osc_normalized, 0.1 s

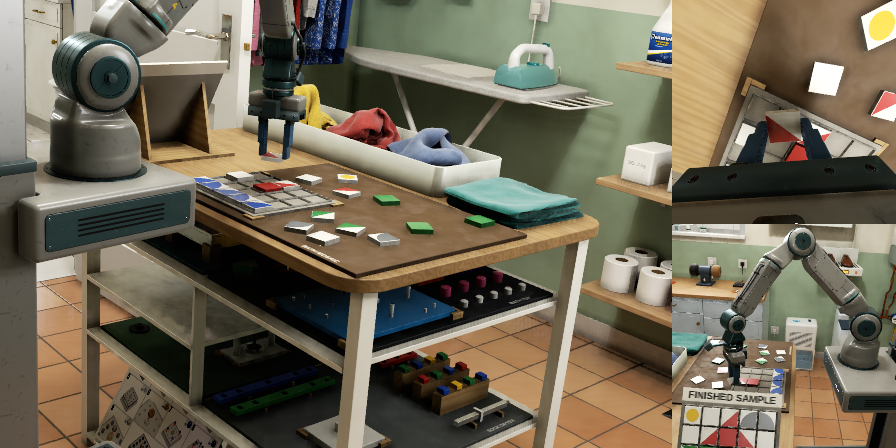R 547 75 76, 0 0 -100, 41 -91 0, 41. Base. Camera -800 -1265 523, 72 62 -30, 67 -74 8

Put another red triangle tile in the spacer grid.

[-0.060, -0.006, -0.009, 0.000, -0.002, 0.243, 0.34, 0.000, 0.000, 0.000]
